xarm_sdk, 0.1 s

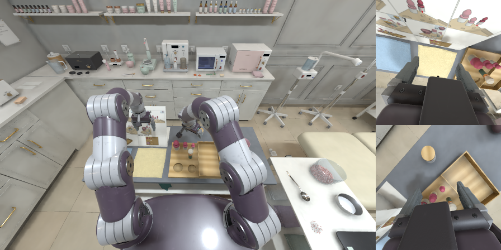R 519 -37 177, 26 -22 -94, -56 -83 4, 90. L 530 265 203, 0 0 -100, 0 -100 0, 94. Base. Head 0 48. Camera 23 1 804, 67 0 -75, 0 -100 0
right.set_servo_cartesian([518.7, -37.5, 177.0, 177.9, -19.8, -33.1])
right.set_gripper_position(813)
left.set_servo_cartesian([530.0, 265.1, 203.3, 179.9, 0.1, 0.0])
left.set_gripper_position(850)
base.move(0.0, 0.0, 0.0)
head.move(0.1, 48.1)

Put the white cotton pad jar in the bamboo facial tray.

right.set_servo_cartesian([566.9, -61.3, 183.3, 178.1, -16.1, -25.7])
right.set_gripper_position(826)
left.set_servo_cartesian([529.7, 265.2, 203.4, 180.0, 0.1, 0.0])
